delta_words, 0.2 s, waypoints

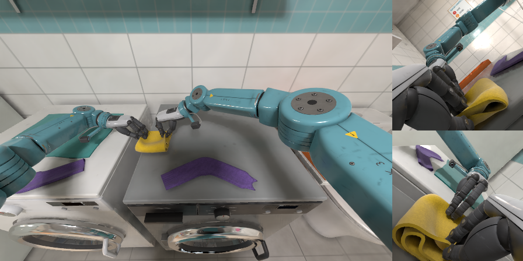R -132 359 403, -27 96 3, -96 -27 12, 0, tips 16 36 125, 22 49 125, 5 48 125. L -216 362 393, 65 76 -2, -76 65 3, 5, tips 16 -33 125, 22 -52 126, 7 -53 127. Base. Head 0 40. Camera 396, 0 65 76, 100 0 0

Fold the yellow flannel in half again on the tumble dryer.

R right 3 down 1 away 2 tipright 6 open 1t504536482i495476487m500490494 L left 1 tipaway 0 close 5t504462482i496526487m497514492 B500500500 E501500
